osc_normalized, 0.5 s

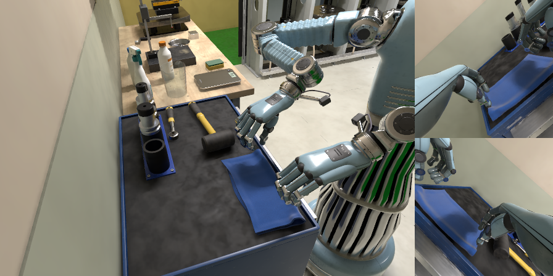R 424 -385 72, 7 -5 -100, 84 -54 8, 22, tips 16 70 128, 25 109 127, 6 109 127, -11 109 123, -27 112 106. L 566 -233 87, 6 -7 -100, -61 78 -9, 22, tips 16 -70 129, 25 -108 127, 6 -108 127, -11 -109 123, -27 -112 106. Camera 995 -199 579, -66 -41 -63, -48 87 -7

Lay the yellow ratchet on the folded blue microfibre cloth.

[-0.002, 0.000, 0.009, 0.000, 0.000, 0.000, 0.59, 0.000, 0.000, 0.000, 0.000, 0.000, 0.000, 0.000, 0.000, 0.000, 0.000, 0.000, 0.000, 0.000, 0.000, 0.000, -0.004, -0.002, 0.008, 0.000, 0.000, 0.000, 0.60, 0.000, 0.000, 0.000, 0.000, 0.000, 0.000, 0.000, 0.000, 0.000, 0.000, 0.000, 0.000, 0.000, 0.000, 0.000]
